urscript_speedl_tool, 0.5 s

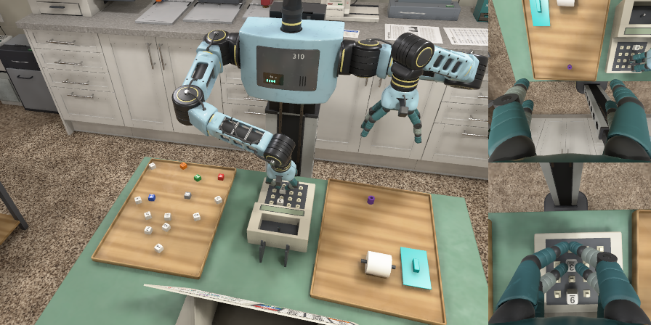R 90 845 875, 10 91 41, 97 0 -24, 0, tips 19 -8 131, 19 6 131, -19 16 130, -19 -10 130. L 359 609 806, 0 100 0, -97 0 24, 112, tips 19 66 131, 19 -66 131, -19 -66 131, -19 66 131. Base. Camera 909, -2 66 75, 100 4 0

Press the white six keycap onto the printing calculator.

speedl(in_tool([-0.008, -0.096, -0.057, -0.19, 0.01, 0.40]), a=5) # right
rq_move(201) # right
set_thumb([0.000, -0.028, 0.002]) # right
set_index([0.000, 0.037, 0.003]) # right
set_middle([0.000, 0.010, 0.003]) # right
set_ring([0.000, -0.022, 0.003]) # right
speedl(in_tool([0.000, 0.000, 0.000, 0.00, 0.00, 0.00]), a=5) # left
rq_move(0) # left
set_thumb([0.000, 0.000, 0.000]) # left
set_index([0.000, 0.000, 0.000]) # left
set_middle([0.000, 0.000, 0.000]) # left
set_ring([0.000, 0.000, 0.000]) # left
set_base([0.000, 0.000, 0.000])
